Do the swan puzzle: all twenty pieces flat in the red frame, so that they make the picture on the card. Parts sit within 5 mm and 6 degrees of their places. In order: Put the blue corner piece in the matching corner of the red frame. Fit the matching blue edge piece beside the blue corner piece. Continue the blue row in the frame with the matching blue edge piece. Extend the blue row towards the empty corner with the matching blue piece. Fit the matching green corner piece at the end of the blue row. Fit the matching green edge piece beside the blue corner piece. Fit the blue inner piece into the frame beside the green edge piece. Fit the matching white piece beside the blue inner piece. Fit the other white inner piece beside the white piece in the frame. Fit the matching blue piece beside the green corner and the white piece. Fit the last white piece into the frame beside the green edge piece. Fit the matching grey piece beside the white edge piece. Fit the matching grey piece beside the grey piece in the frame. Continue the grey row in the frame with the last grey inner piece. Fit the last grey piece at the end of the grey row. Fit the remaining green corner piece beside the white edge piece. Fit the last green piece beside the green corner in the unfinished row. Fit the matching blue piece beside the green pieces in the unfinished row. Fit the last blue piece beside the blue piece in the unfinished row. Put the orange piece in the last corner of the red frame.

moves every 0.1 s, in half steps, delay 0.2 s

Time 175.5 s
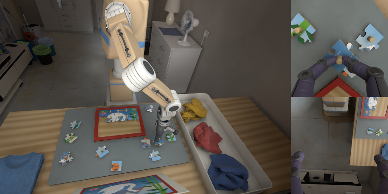C542 R405549467498600500519500402126t500426646i500574647e436489527 L534684366501600499455499411007t500512646i500488646e500570355

L427496534501462501500
L428496535501462501500
L427496534501462501500
L427496534500464500500
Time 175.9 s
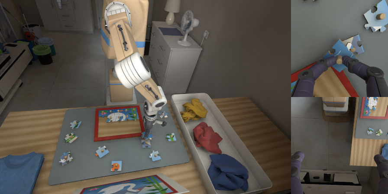C542 R405549467498600500519500402126t500426646i500574647e436489527 L518684373501600499481500402007t500512646i500488646e496566352

L425498535500462500500
L425500535501462499500
L425500532503462500500
L425498532501464501500
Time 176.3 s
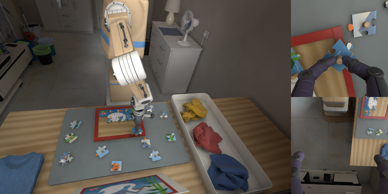C542 R405549467498600500519500402126t500426646i500574647e436489527 L505684379501600499505499400007t500512646i500488646e494564352

L425496535500462500500
L427498537500462500500
L427498537500462500500
L428498535500462500500
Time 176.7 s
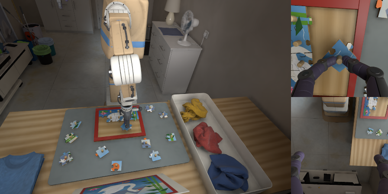C542 R405549467498600500519500402126t500426646i500574647e436489527 L486684387501600501536500407007t500512646i500488646e490567352

L427498534500462500500e463534505
L425496535501462499500
L425496535501462499500
L428498538499462499500
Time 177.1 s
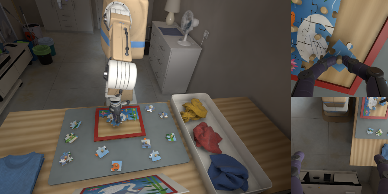C542 R405549467498600500519500402126t500426646i500574647e436489527 L470684394500600501560501420007t500512646i500488646e484574353

L437498532499466499500
L445498526499470499500
L461500519499478499500
L475502513500488500500
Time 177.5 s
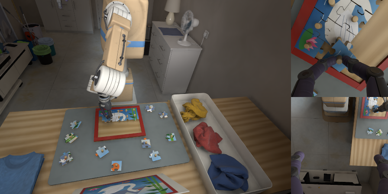C542 R405549467498600500519500402126t500426646i500574647e436489527 L455684401500600501578501438007t500512646i500488646e474584356

L491504508500494500500
L500506503
L503510503
L503512503
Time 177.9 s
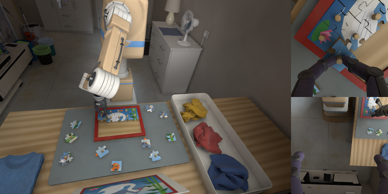C542 R405549467498600500519500402126t500426646i500574647e436489527 L450685403500600501583500445007t500512646i500488646e471586358

L502512504
L501510501
L501508501
L501508501
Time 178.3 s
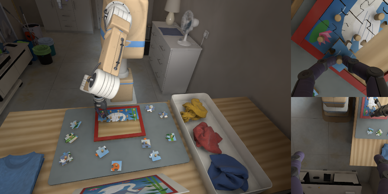C542 R405549467498600500519500402126t500426646i500574647e436489527 L450688403500600501583500445007t500512646i500488646e472588359

L501506501
L501502501
hold
hold
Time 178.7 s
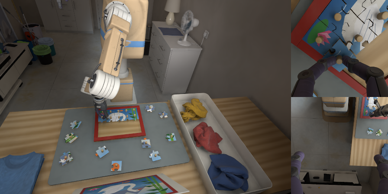C542 R405549467498600500519500402126t500426646i500574647e436489527 L450690403500600501583500445007t500512646i500488646e472588359

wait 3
L503498503
hold
L503498503
hold
hold
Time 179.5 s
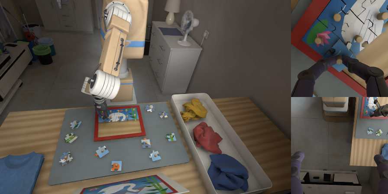C542 R405549467498600500519500402126t500426646i500574647e436489527 L451691403500600501583500445007t500512646i500488646e472589359

L501498501
L500498500
hold
L501498501
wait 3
L500498503
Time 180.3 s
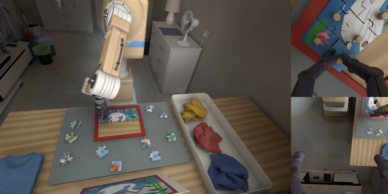C542 R405549467498600500519500402126t500426646i500574647e436489527 L451691402500600501583500445007t500512646i500488646e472589359

L500498503500502500500
L500500503
hold
L503502503
L501502501
hold
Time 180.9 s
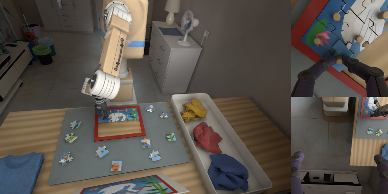C542 R405549467498600500519500402126t500426646i500574647e436489527 L451692403500600501583500444007t500512646i500488646e472589359

hold
hold
L502500504
L502502504500498500500
hold
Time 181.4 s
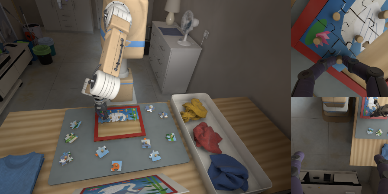C542 R405549467498600500519500402126t500426646i500574647e436489527 L451692402500600501583500444007t500512646i500488646e472589359

L501500501
hold
hold
hold
